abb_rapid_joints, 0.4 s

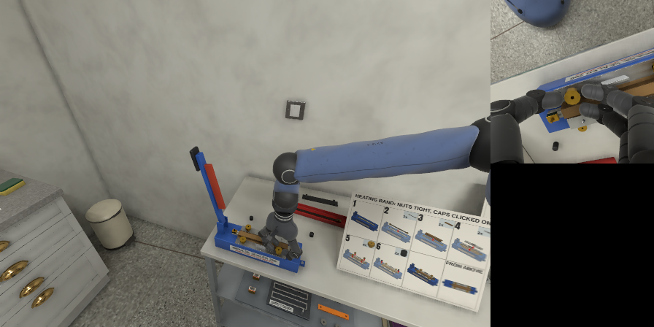R joints 96 25 -108 117 -74 -3 124, 625 -34 84, 1 0 -100, 55 84 0, 24, tips 0 -25 159, 15 22 160, -15 22 160. Torso joints 720. Camera 146 10 757, 83 14 -54, 16 -99 0
MoveAbsJ [95.9,24.7,-108.4,116.6,-73.8,-2.8,123.8], vmax, fine, tool0;
g_MoveTo 24.1;
Set_thumb [0.0,-24.7,158.7];
Set_index [15.2,22.2,160.4];
Set_middle [-15.2,21.7,160.4];
Set_torso [720.5];

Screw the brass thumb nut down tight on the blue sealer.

MoveAbsJ [97.7,24.1,-111.0,116.5,-71.3,-1.9,79.4], vmax, fine, tool0;
g_MoveTo 25.9;
Set_thumb [0.0,-25.0,158.7];
Set_index [15.2,23.7,160.4];
Set_middle [-15.2,23.5,160.4];
Set_torso [722.7];
